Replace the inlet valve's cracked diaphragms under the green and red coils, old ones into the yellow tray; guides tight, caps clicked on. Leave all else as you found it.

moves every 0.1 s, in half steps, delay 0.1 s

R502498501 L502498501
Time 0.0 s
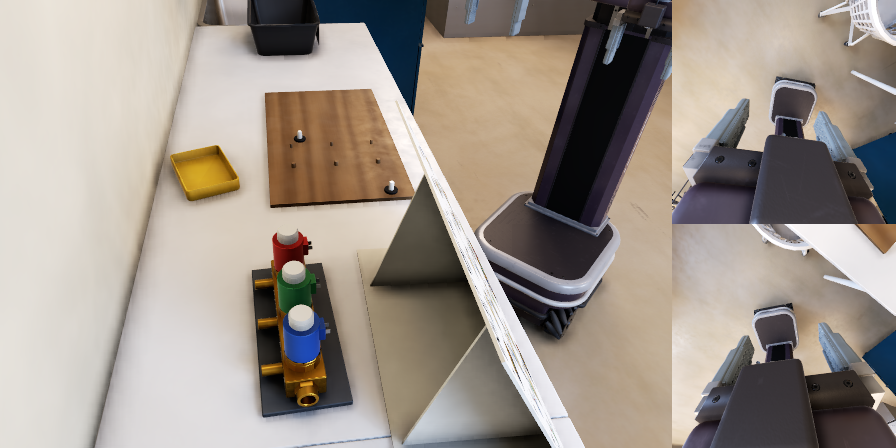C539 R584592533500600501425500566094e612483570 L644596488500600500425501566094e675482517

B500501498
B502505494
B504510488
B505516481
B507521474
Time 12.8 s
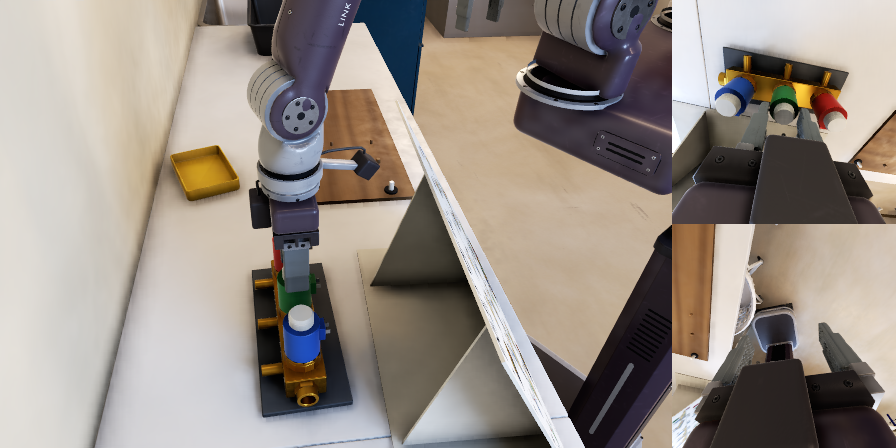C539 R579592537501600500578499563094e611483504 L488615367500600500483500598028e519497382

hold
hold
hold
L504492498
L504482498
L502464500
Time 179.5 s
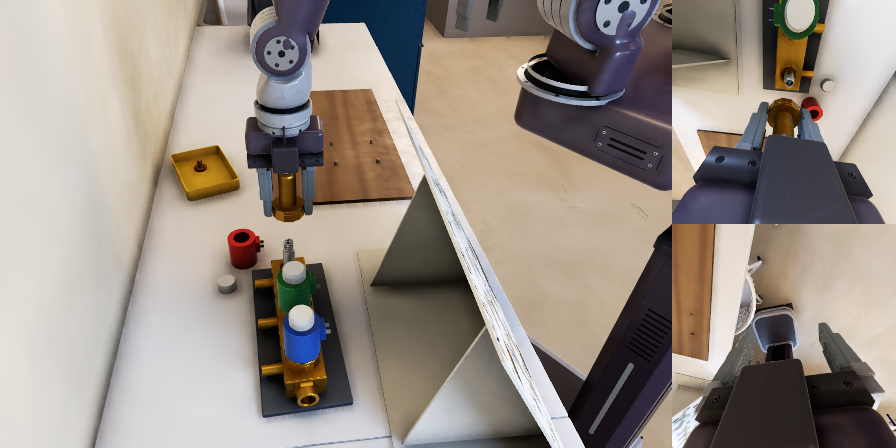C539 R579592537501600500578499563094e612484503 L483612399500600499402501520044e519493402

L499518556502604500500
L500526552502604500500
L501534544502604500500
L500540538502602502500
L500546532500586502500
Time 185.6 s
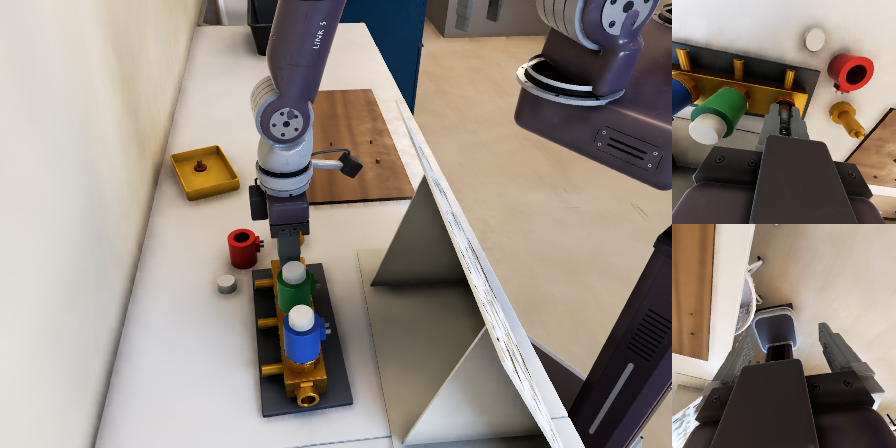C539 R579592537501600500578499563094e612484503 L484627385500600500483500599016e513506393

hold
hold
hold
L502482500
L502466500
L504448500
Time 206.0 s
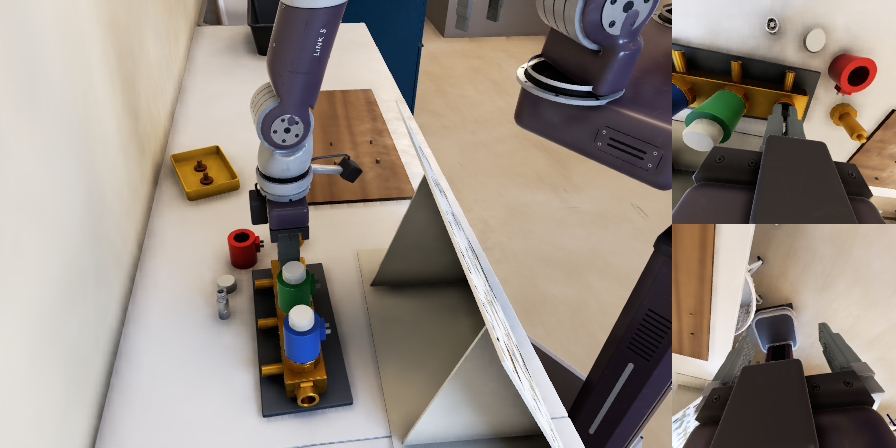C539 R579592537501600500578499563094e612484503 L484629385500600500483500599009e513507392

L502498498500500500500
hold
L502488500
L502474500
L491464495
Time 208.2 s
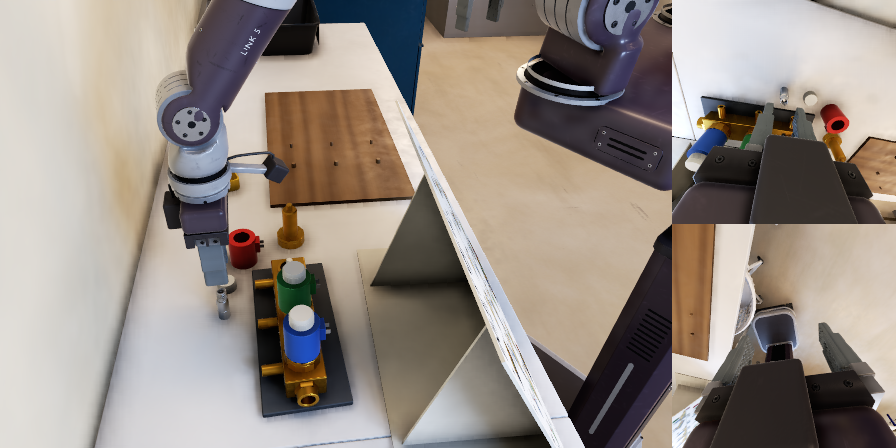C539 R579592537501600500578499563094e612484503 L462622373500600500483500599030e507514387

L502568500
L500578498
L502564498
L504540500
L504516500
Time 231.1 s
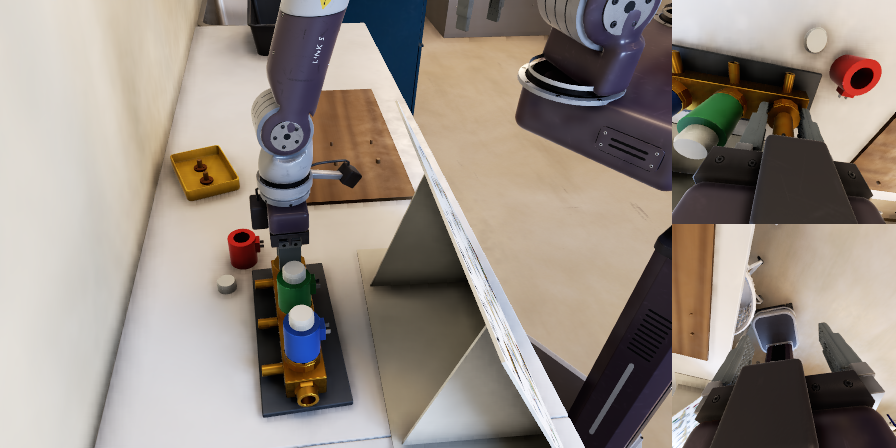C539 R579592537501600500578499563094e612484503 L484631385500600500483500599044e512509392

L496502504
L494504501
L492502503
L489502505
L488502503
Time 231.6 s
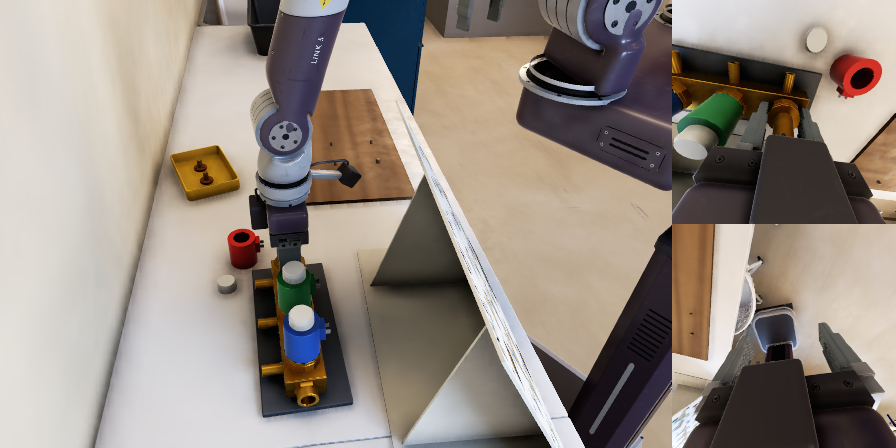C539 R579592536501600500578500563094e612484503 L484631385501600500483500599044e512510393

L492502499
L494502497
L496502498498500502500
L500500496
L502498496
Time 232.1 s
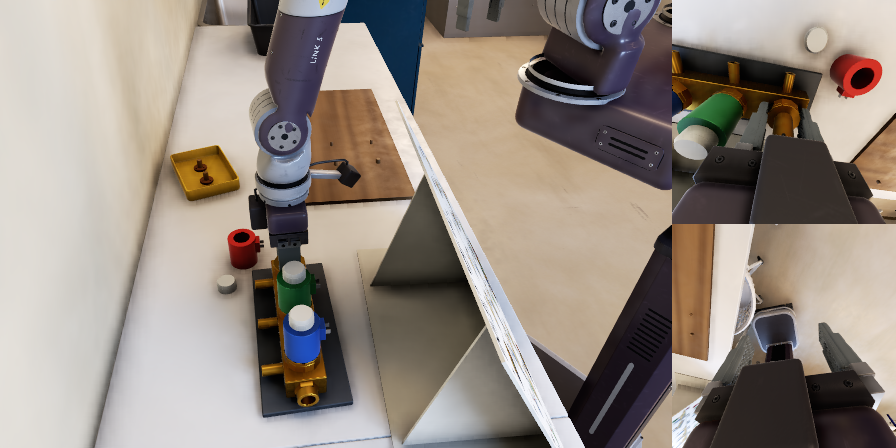C539 R579592537501600500578499563094e612484503 L484631385501600500483500599044e512509392

L504494496
L504496496
L506500499
L506502499
L506504497
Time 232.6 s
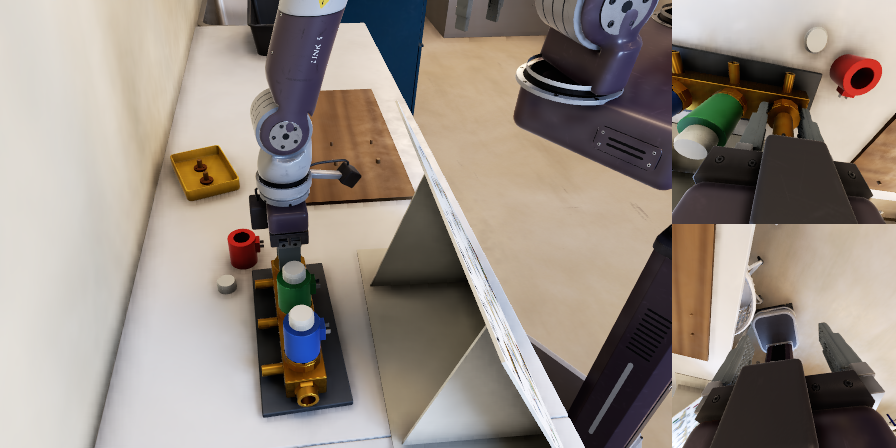C539 R579592537501600500578499563094e612483503 L484631385500600500483500599044e512509392

hold
L512504497
L515504496
L513504493
hold
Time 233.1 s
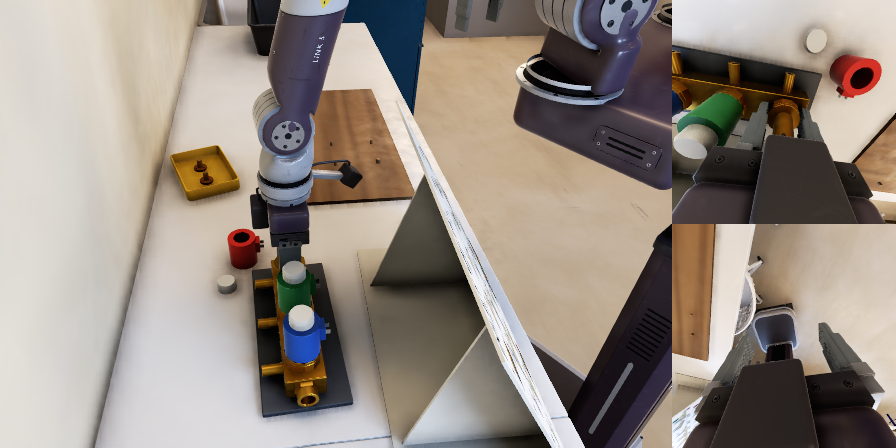C539 R579592537501600500578499563094e612483503 L484631385499600500483500599044e512509392

L511502495
L506498499
L504496502
L502498504
L502502504
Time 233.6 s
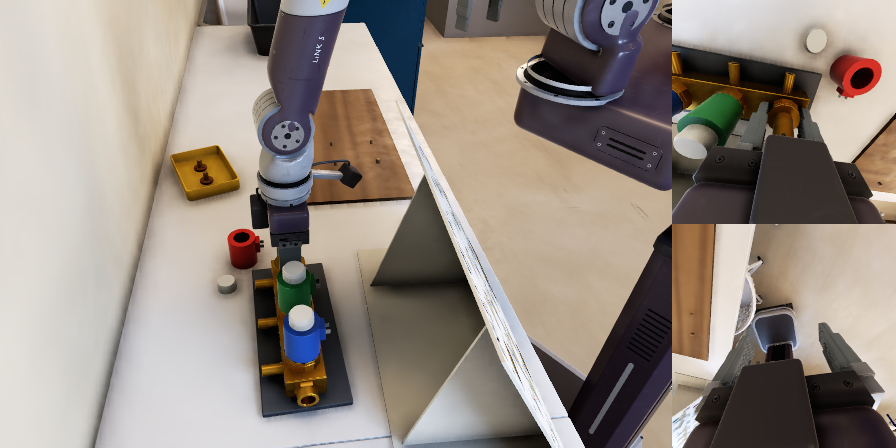C539 R579592536501600500578499563094e612483503 L484631385499600499483500599044e512509393

L502504504500500498500
hold
hold
L502504502
L502504500
L502504498
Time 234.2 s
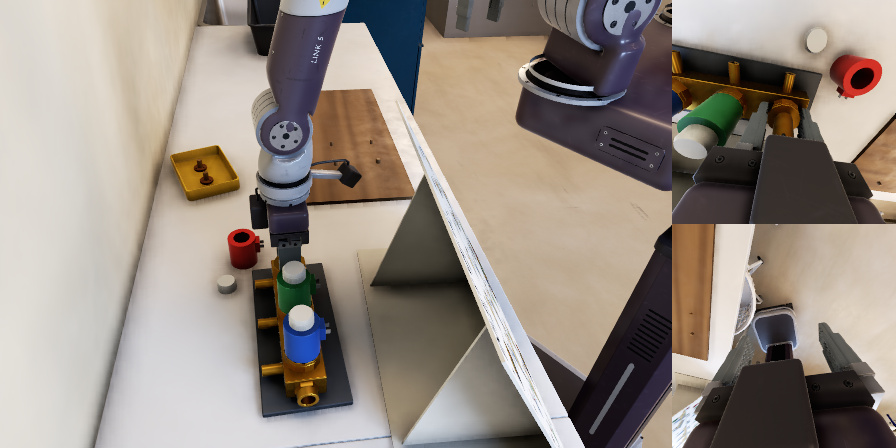C539 R579592537501600500578499563094e612484503 L484631385500600500483500599044e512509393

L502502500
L500502502
L498502502
L496504502
L496502504
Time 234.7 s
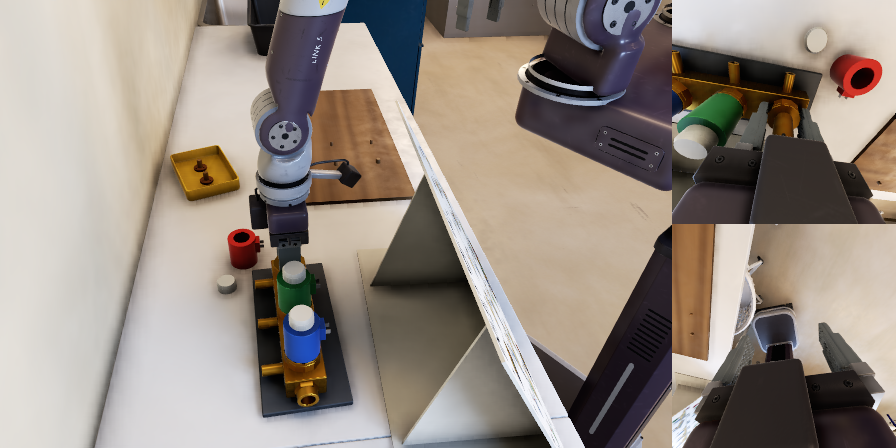C539 R579592537501600500578500563094e612484503 L484631385501600500483500599044e512509393

L493502505
L491502507
hold
L491500505
L496498504500502502500
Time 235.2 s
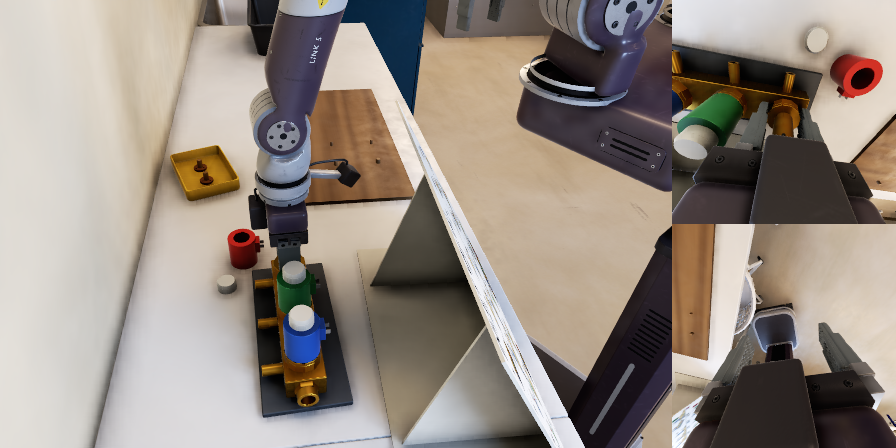C539 R579592536501600500578499563094e612484503 L484631385501600500483501599044e512510393

L498496500
L500496498
L502498496
L503500494
L502502496
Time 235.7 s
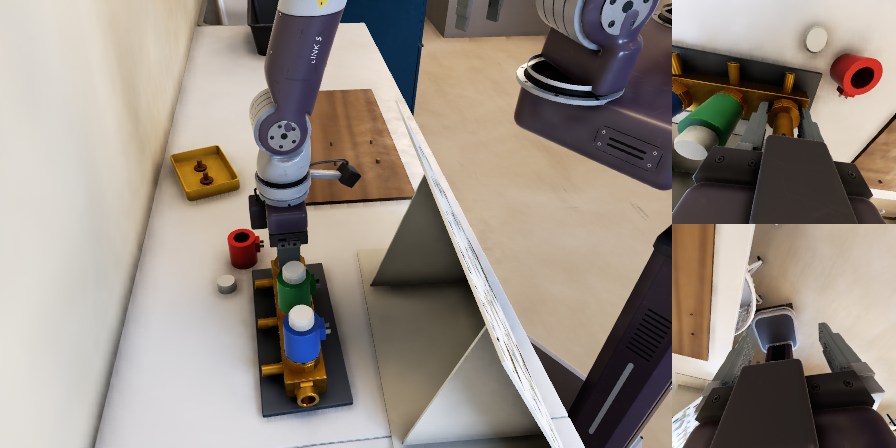C539 R579592537501600500578499563094e612484503 L484631385501600500484500599044e512509392

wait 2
L504502498
L504504500
hold
L504502500
hold
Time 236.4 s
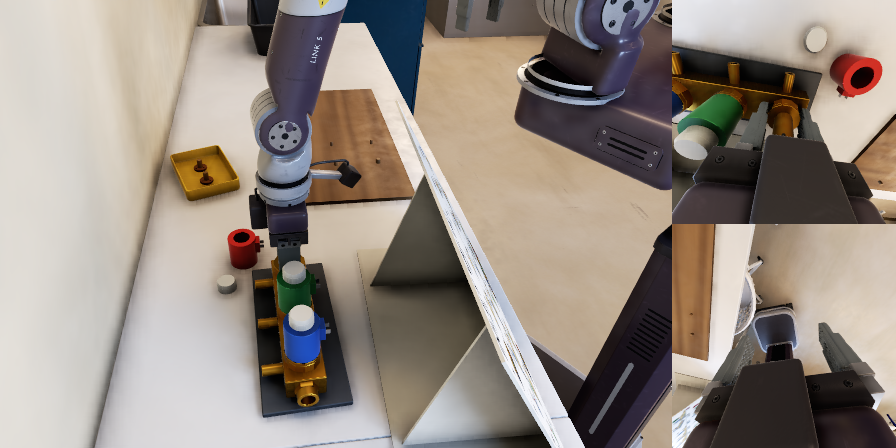C539 R579592537501600500578499563094e612484503 L484631385500600500484500599044e512509392

L504504502
L505504505
L507502507
hold
L509504509
L511504511
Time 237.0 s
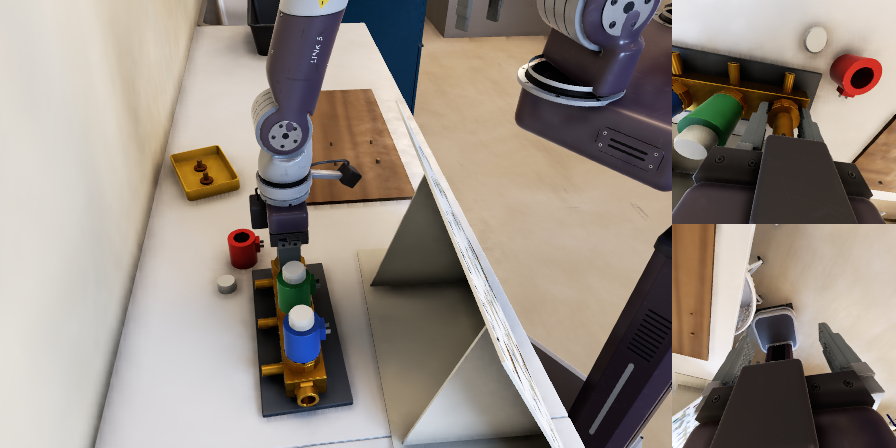C539 R579592536501600500578499563094e612484503 L484631385500600499484501599044e512509393

hold
L511504509
L509504505
L508504501
L506504497
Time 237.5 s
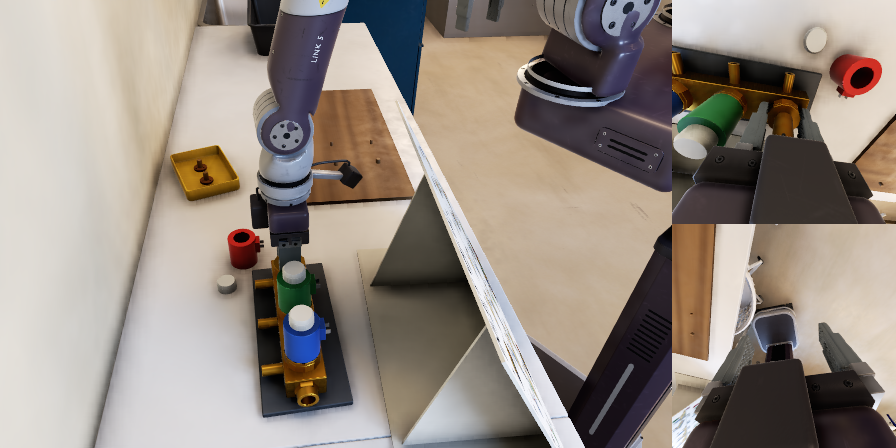C539 R579592536501600500578499563094e612484503 L484631385499600499484501599044e512509393

L505504495
L503504494
L503504494
hold
L502504496
L502504498
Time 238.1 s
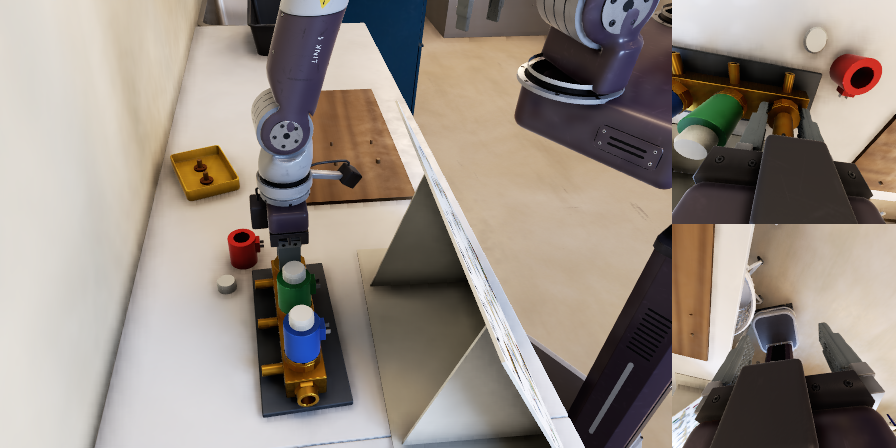C539 R579592537501600500578500563094e612484503 L484631385500600499484501599044e512509392

L504504496
L505502495
L507502495
L509504495
L511504493
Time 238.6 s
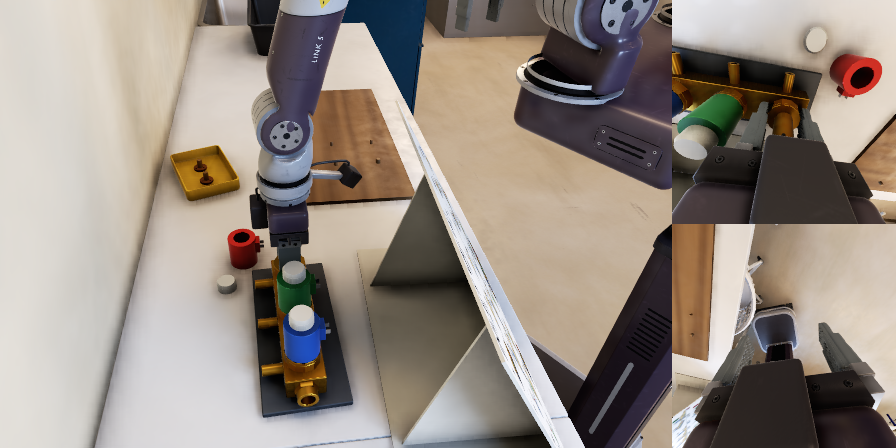C539 R579592537501600500578499563094e612483503 L484631385500600499484501599044e512509392

L511504491
L511502493
L510498497
L508496501
L505498505
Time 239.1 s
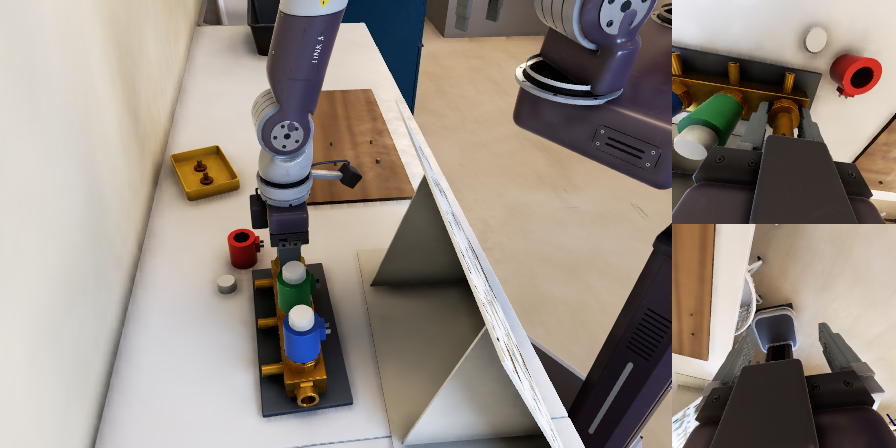C539 R578592537501600500578499563094e612483503 L484631385500600500484500599044e512509392

L504500504
L504502504
L504504504
L504504502
hold
L504504500
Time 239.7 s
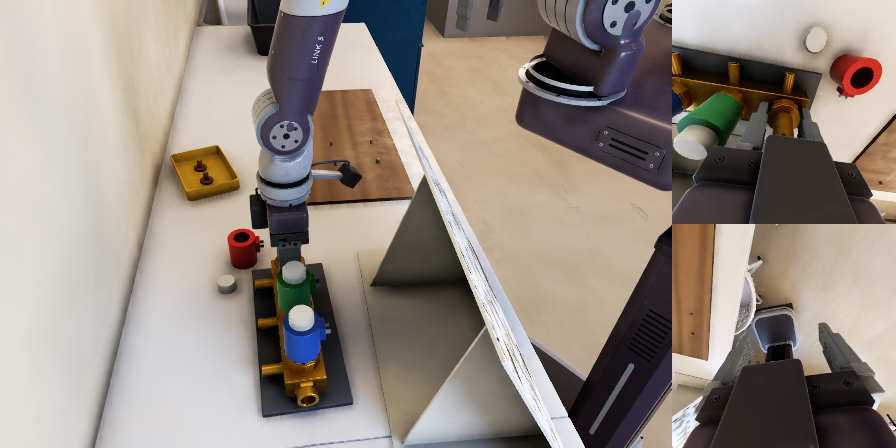C539 R579592536501600500578499563094e612484503 L484631385500600499484501599044e512509393

L504504498
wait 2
L504504498
L504504496
L505502495
L505502493
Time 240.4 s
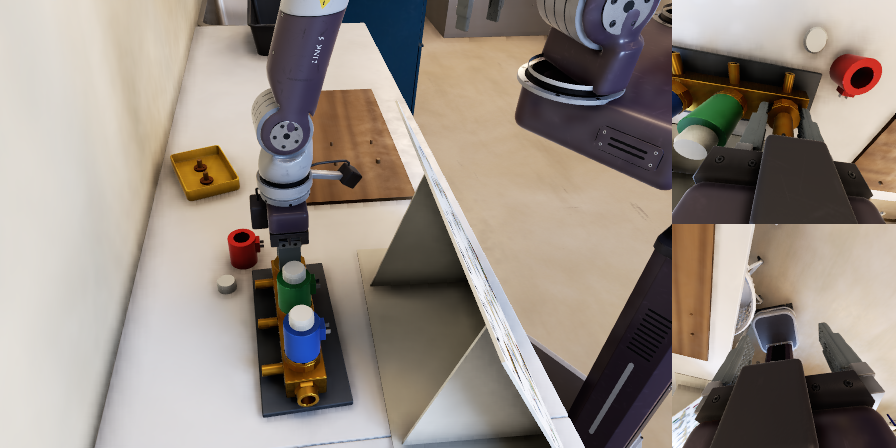C539 R579592537501600500578499563094e612484503 L484631385500600500484500599044e512509392

hold
L503504488
hold
L503502490
L502502496
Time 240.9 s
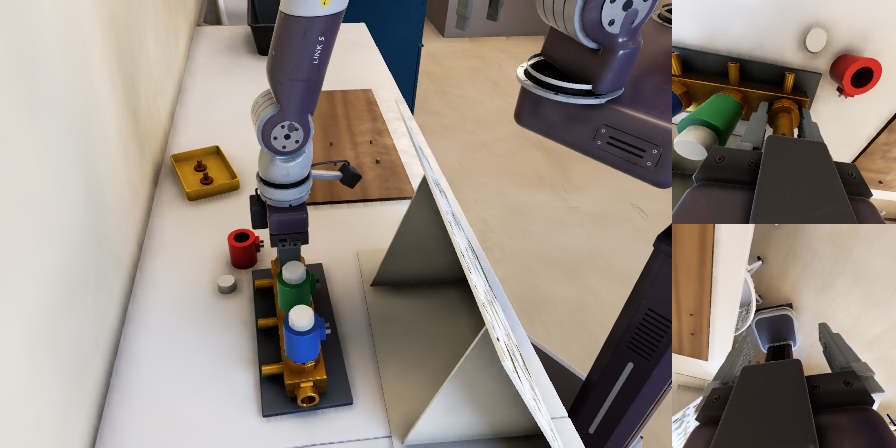C539 R579592537501600500578500563094e612483503 L484631385500600500484500599044e512509392

L502504500
L502504504
L501504506
L501504508
hold
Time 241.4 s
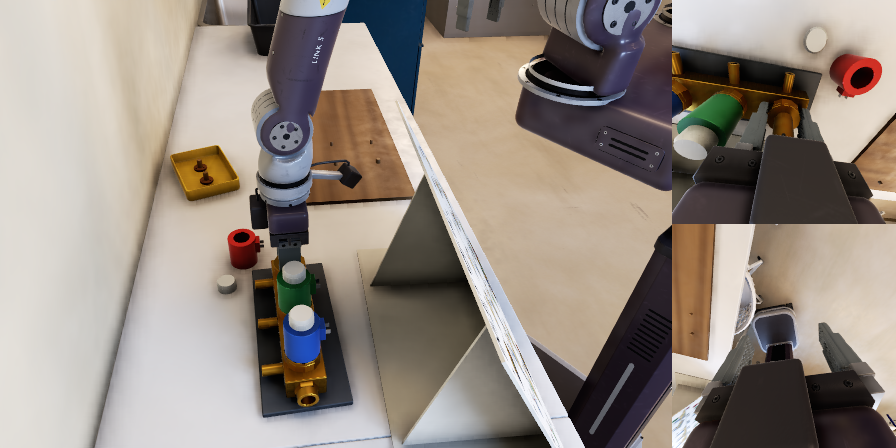C539 R579592536501600500578499563094e612484503 L484631385500600500484500599044e512509393

L501502506
L502502504
L504498500
L504496498
hold
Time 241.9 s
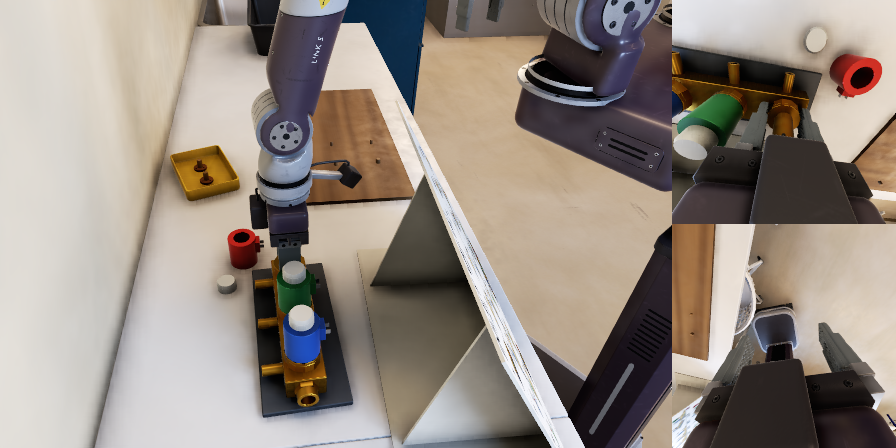C539 R579592537501600500578499563094e612484503 L484631385500600500484500599044e512509393

hold
hold
L504496500500526500500
L504496500500552500500
L504496500500578500500
L504496500500594500500
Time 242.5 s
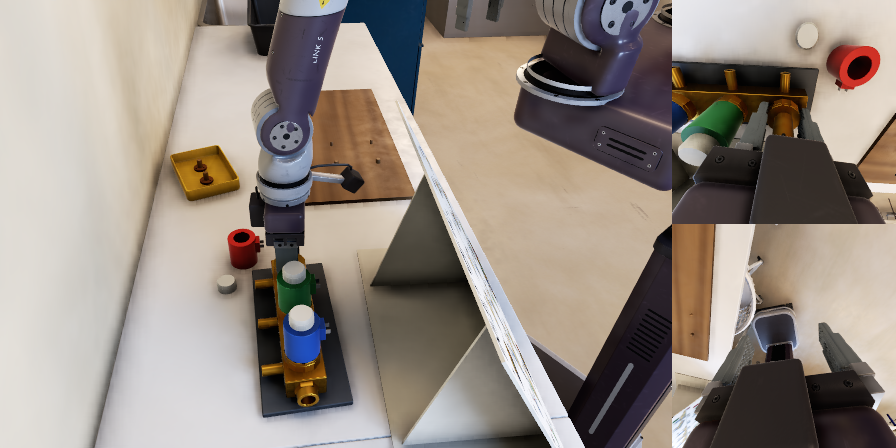C539 R579592537501600500578499563094e612484503 L484631386500600500509500600044e512509393

L504496500500598500500
L504496500500598500500
L504496498500598500500
L504496498500598500500
L504496498500596500500
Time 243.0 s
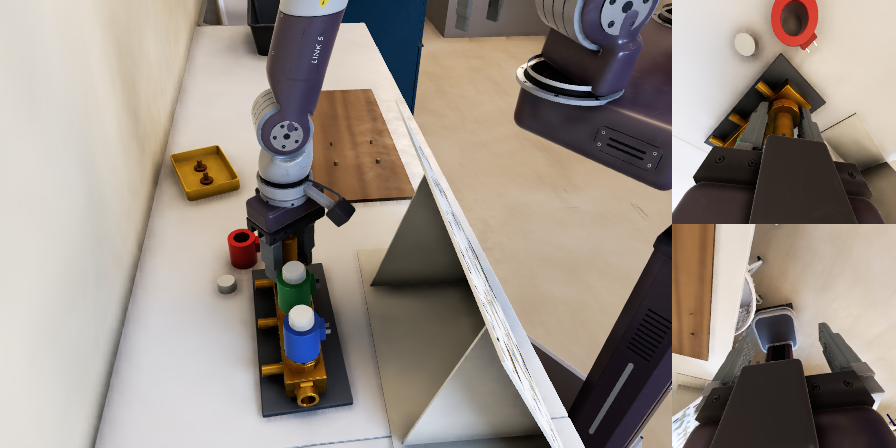C539 R579592537501600500578499563094e612484503 L484631386500600500583500555044e512509393

L504496498500596500500
L504496498500598500500
L504496498500598500500
L504496498500596502500
L504496498500596502500
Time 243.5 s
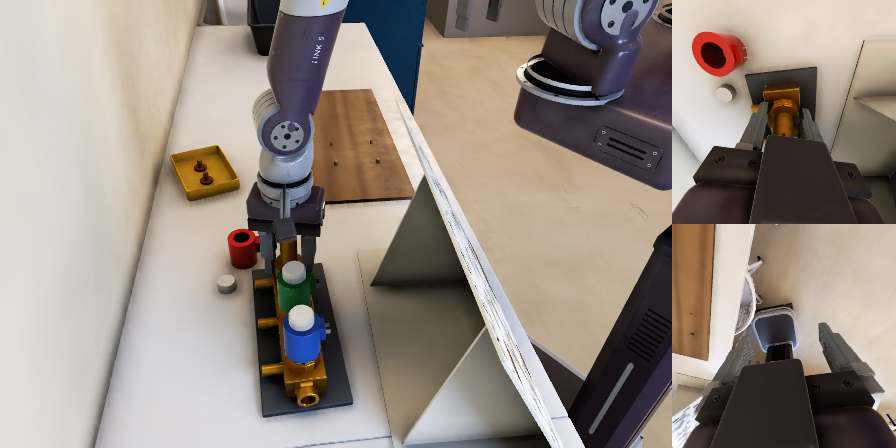C539 R579592537501600500578499563094e612484503 L485631386500600500593500463044e512509393

L504496498500594502500
L504496498500586502500
L504496498500566502500
L504496498500542502500
L504496498500522500500
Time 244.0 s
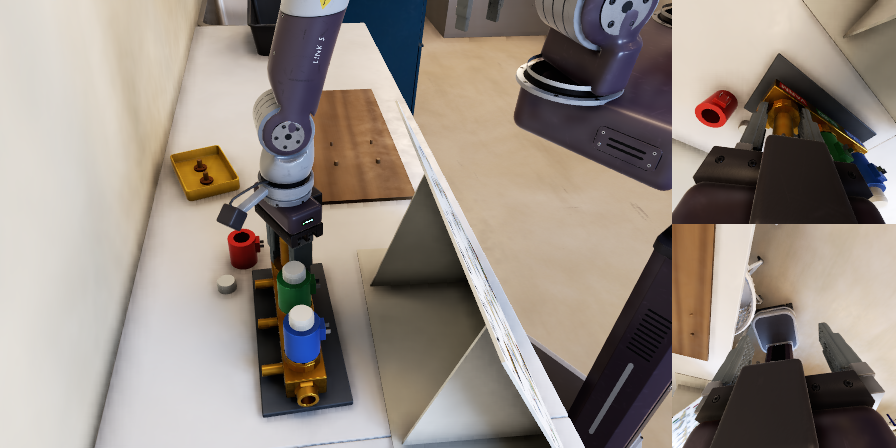C539 R579592537501600500578499563094e612484503 L485631386500600500550500413044e512509393

hold
hold
L502496498500496500514
L502496498500490500510
L502496498500468500500
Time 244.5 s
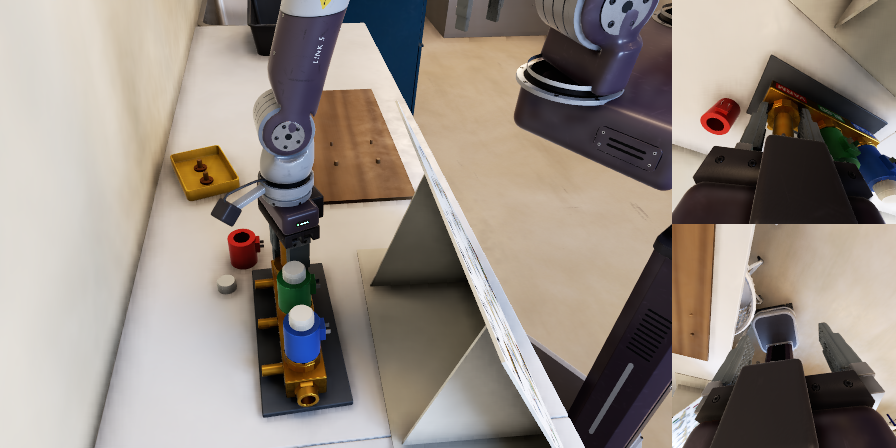C539 R579592537501600500578499563094e612484503 L485631385500600500549500413056e512509392

L502498500500442500500
L502498500500418500500
L502498500500402500500
L502498500500396500500
L502498500500394500500
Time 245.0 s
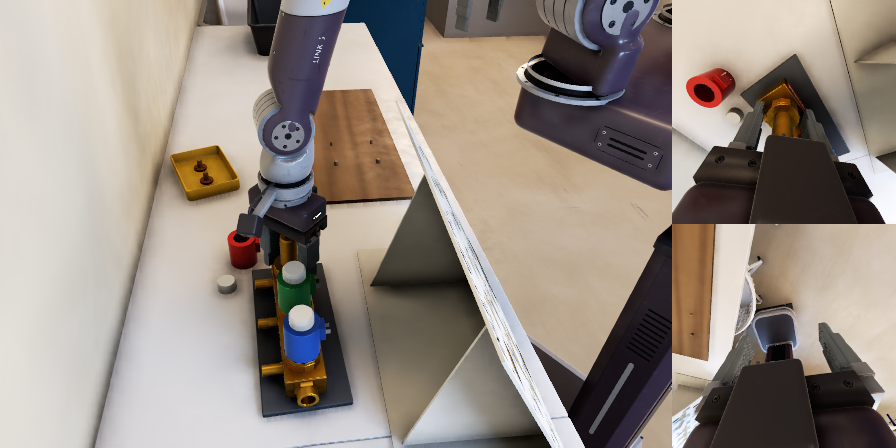C539 R579592537501600500578499563094e612484503 L485631385500600500591500459054e512509392

L502498498500394500500
L504498498500394500500
L504498500500394500500
L502498500500396500500
L502498500500394500500
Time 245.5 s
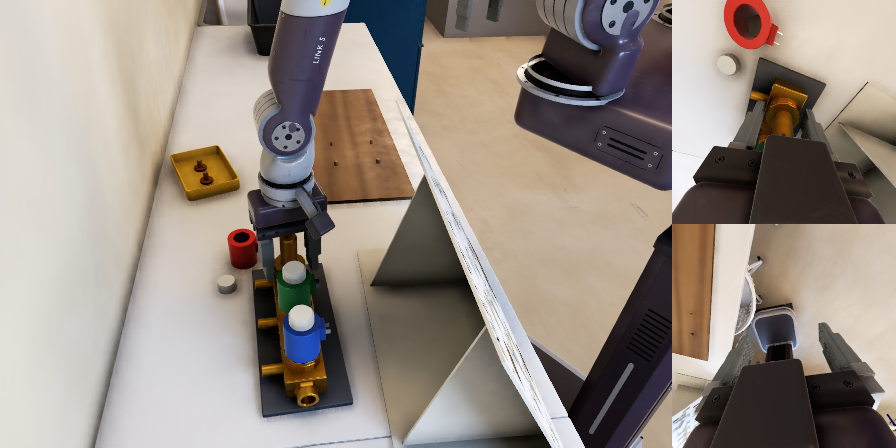C539 R579592537501600500578499563094e612484503 L485631385500600500581500559054e512509392

L502498500500394500500
L502496500500394500500
L502496500500394500500
L504498498500396500500
L504498500500394500500
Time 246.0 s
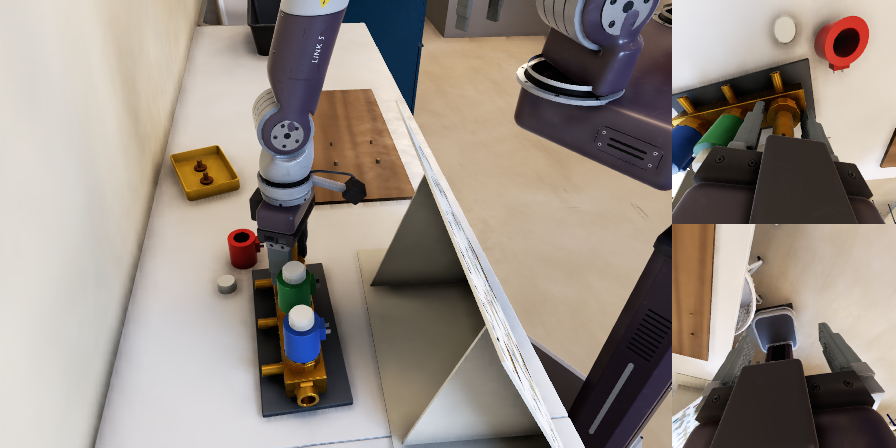C539 R579592537501600500578499563094e612484503 L485631385500600500498500600054e512509392

L502498500500394500500
L502498500500396500500
L502498500500396500500
L502498500500394500500
L502498500500398500500
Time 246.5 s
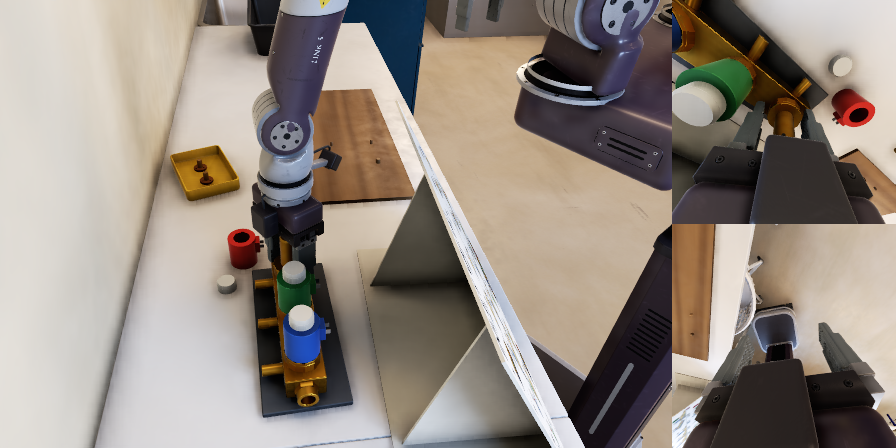C539 R579592537501600500578499563094e612484503 L485631386501600500423501563054e512509393

L502498498500408500500
L502498498500432502500
L502498500500456502480
hold
L502496500500502500500
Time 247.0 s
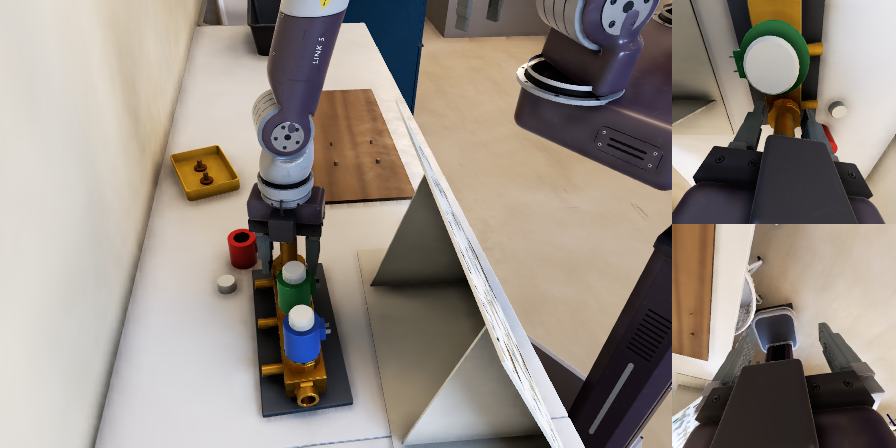C539 R579592537501600500578499563094e612484503 L484631385500600500400500505044e512509392

L504496500500530500500
L504496500500558500500
L504496500500582500500
L504496500500598500500
L504496500500604500500
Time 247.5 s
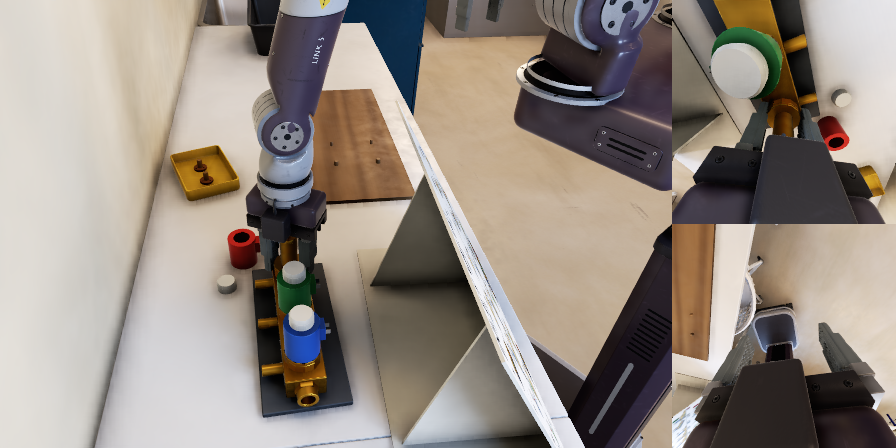C539 R579592537501600500578499563094e612484503 L484631385500600500418500557044e512509392

L504498500500606500500
L504498500500606500500
L504498498500606500500
L504498498500608500500
L504498498500608500500
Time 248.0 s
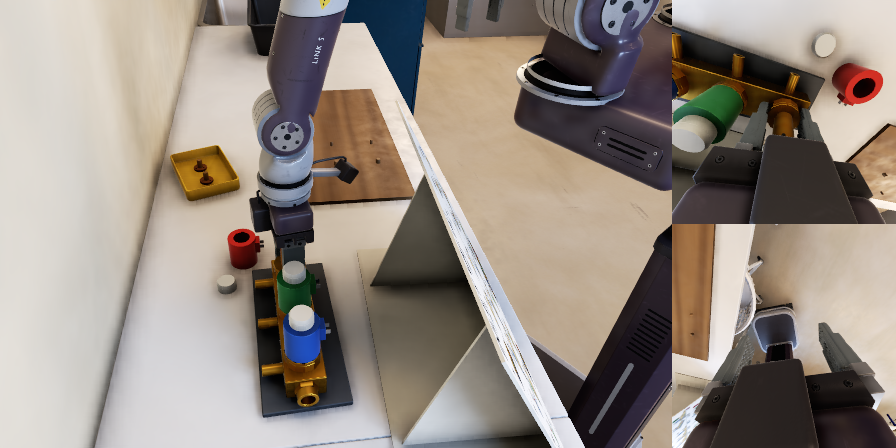C539 R579592537501600500578499563094e612484503 L484631386500600500490500599044e512509392

L504498498500606500500
L504498498498606500500
L504498498498606500500
L504498498500606500500
L504498498500606500500
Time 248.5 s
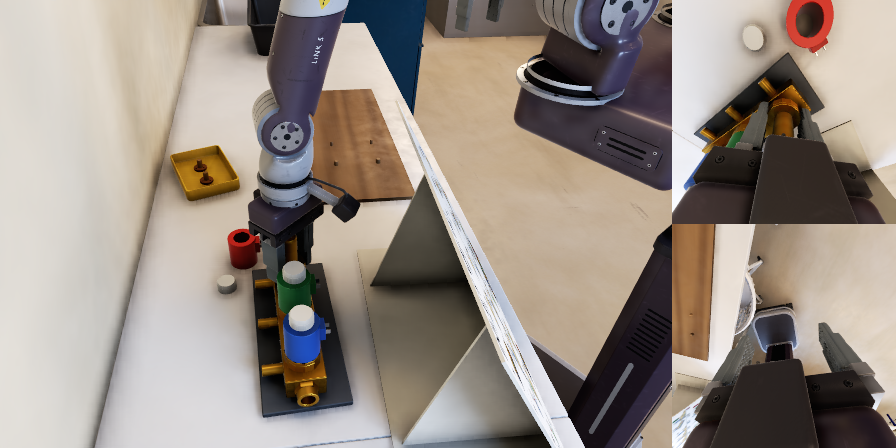C539 R579592537501600500578499563094e612484503 L484631386500600500576500565044e512509392

L504498498500606500500
L504498498500606500500
L504498498500608500500
L504498498500608500500
L504498498500604500500
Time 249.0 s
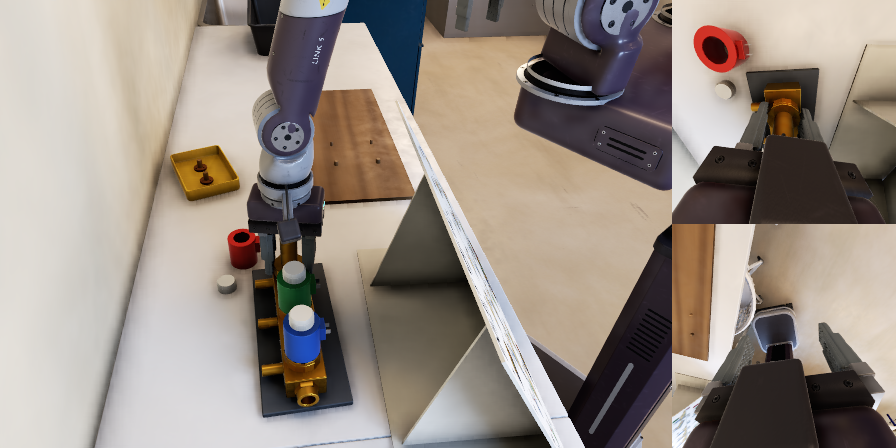C539 R579592537501600500578499563094e612484503 L484631386500600500593500464044e512509392

L504498498500598502500
L504498498500588502500
L504498498500566500500
L504496498500544500500
L504496498500522500500
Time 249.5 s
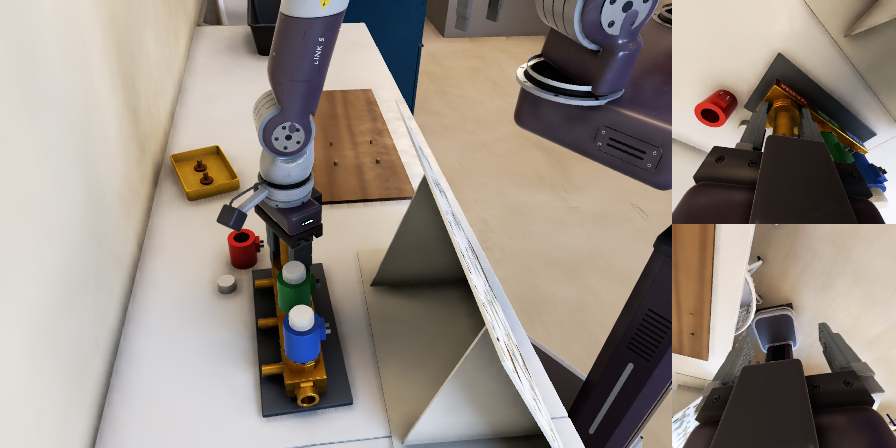C539 R579592537501600500578499563094e612484503 L484631386500600500552500415044e512509392

hold
hold
L504496498500498500514
L504496498500490500510
L502496500500468500500
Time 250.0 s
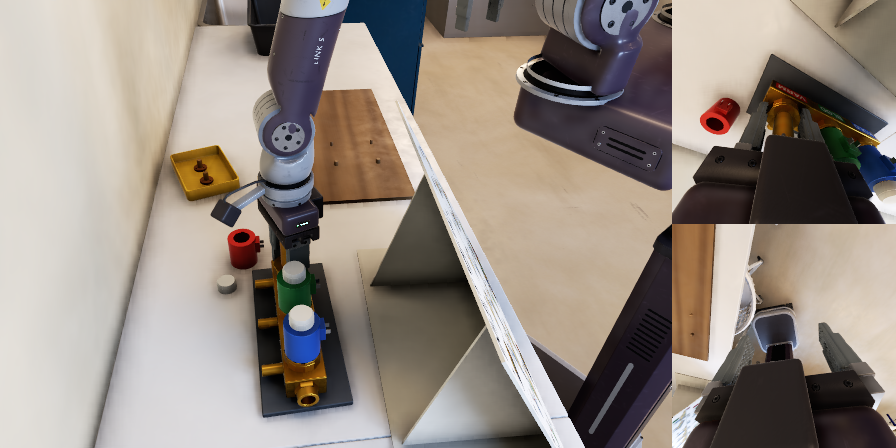C539 R579592537501600500578499563094e612484503 L485631385500600500547500412056e512509392

L502498500500442500500
L500500500500418500500
L502498500500402500500
L502498500500396500500
L502498498500396500500
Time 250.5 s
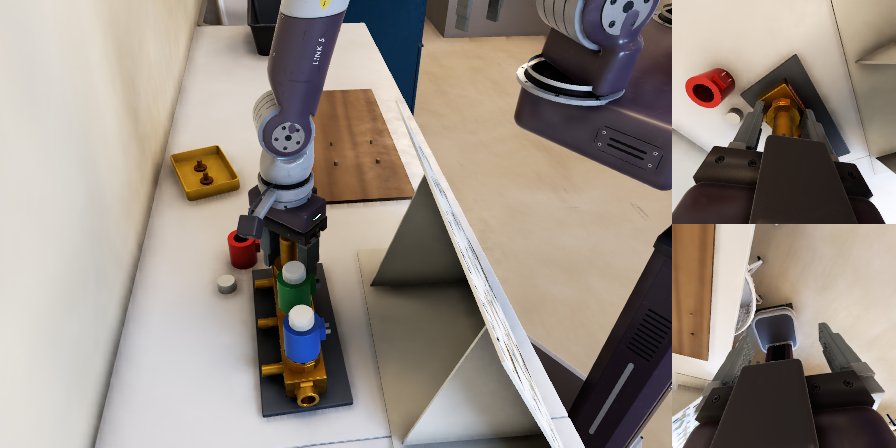C539 R579592537501600500578499563094e612484503 L485631386500600500595500468054e512509392

L502498498500396500500
L502496500500394500500
L504498500500394500500
L504498500500394500500
L502498500500394500500
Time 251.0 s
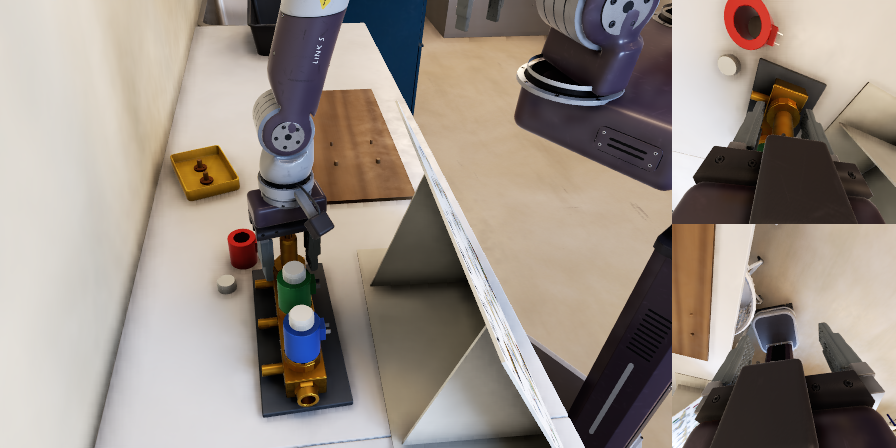C539 R579592537501600500578499563094e612484503 L485631385500600500586500551054e512509392

L502498500500394500500
L502498500500394500500
L502498500500394500500
L502496500500396500500
L504498498500396500500
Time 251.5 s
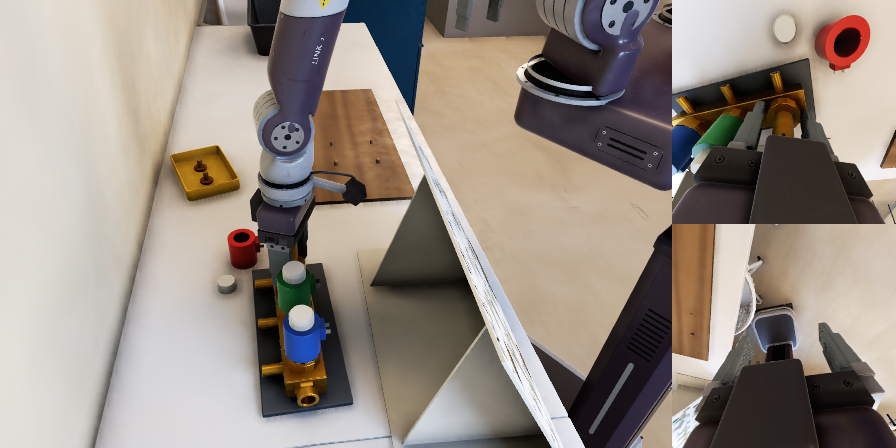C539 R579592537501600500578499563094e612484503 L485631386500600499507501600054e512509393

L502498498500394500500
L502498500500394500500
L502498500500394500500
L502498500500396500500
L502498500500400500500
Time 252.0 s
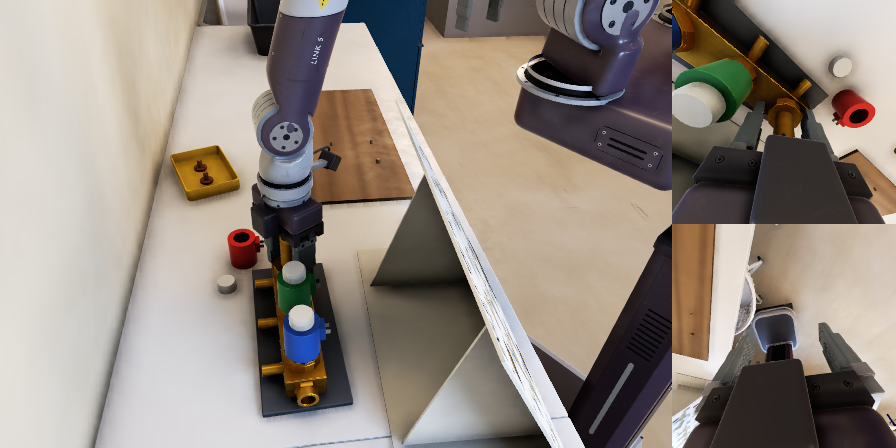C539 R579592537501600500578499563094e612484503 L485631385501600500422501563054e512509392

L502496500500408502500
L504496500500430502500
L504498500500456500480
L502498500500480500500
L502498500500502500500
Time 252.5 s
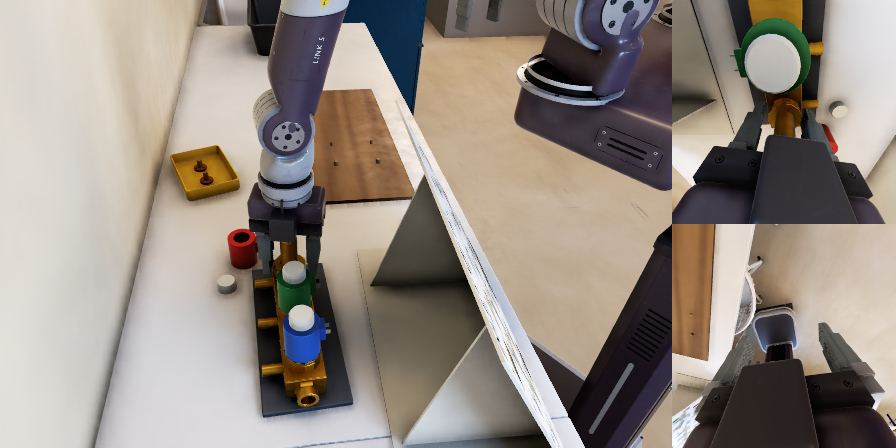C539 R579592537501600500578499563094e612484503 L484631386500600500400500505044e512509392

L504498498500530500500
L504498498500558500500
L504498498500582500500
L504498498500598500500
L504498498500606500500
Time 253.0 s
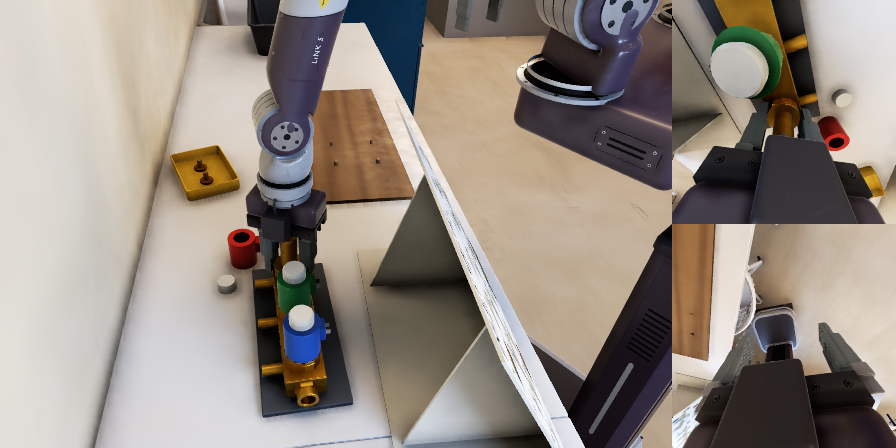C539 R579592537501600500578499563094e612484503 L485631386500600500412500548044e512509392

L504498498500608500500
L504498498500608500500
L504498498500608500500
L504498498500608500500
L504498498500608500500
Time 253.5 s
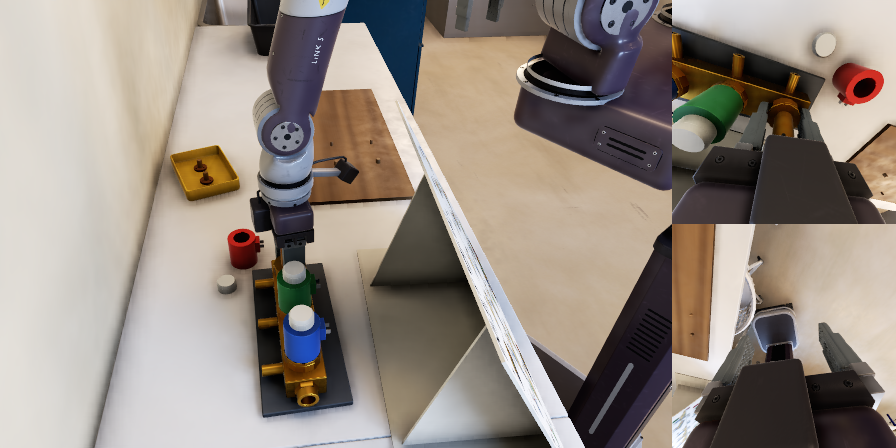C539 R579592537501600500578499563094e612484503 L485631386500600499490501599044e512509392

L504498498500608500500
L504498498500608500500
L504498498498606500500
L504498498498606500500
L504498500500608500500
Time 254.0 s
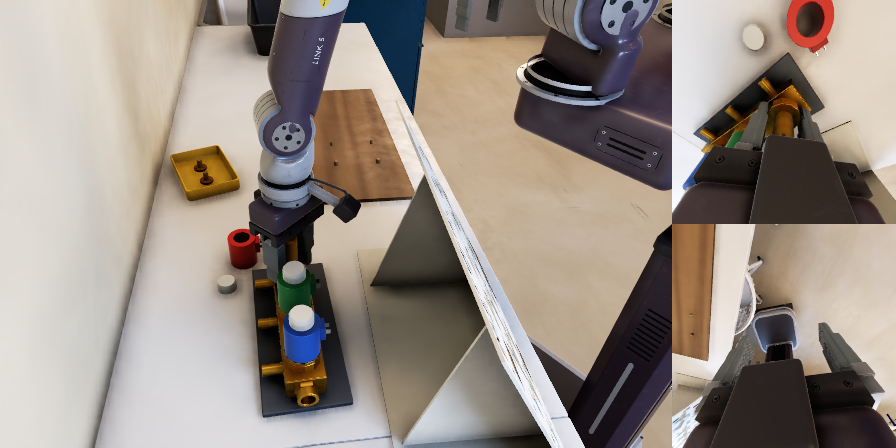C539 R579592537501600500578499563094e612484503 L485631385500600499576501565044e512509392

L504498500500608500500
L504498498500608500500
L504498498498608500500
L504498498498608500500
L504498500500606500500
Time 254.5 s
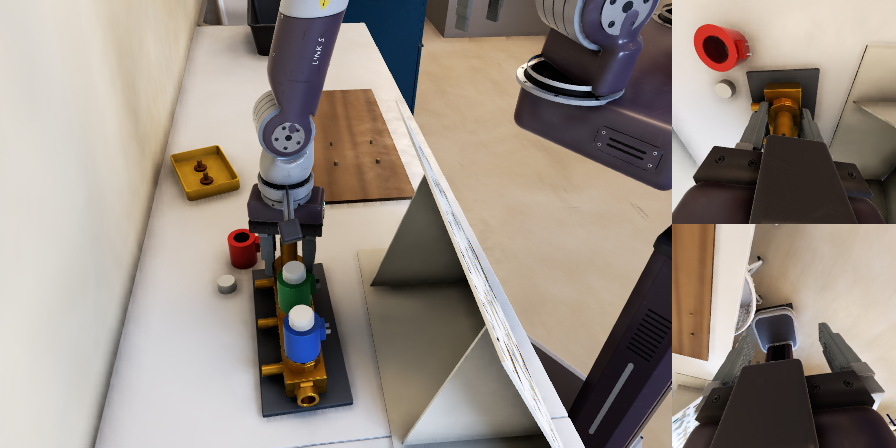C539 R579592537501600500578499563094e612484503 L484631385499600499597500474044e512509392

L504498500500600500500
L504498500500590500500
L504498500500568500500
L504498500500544500500
L504498498500522500500
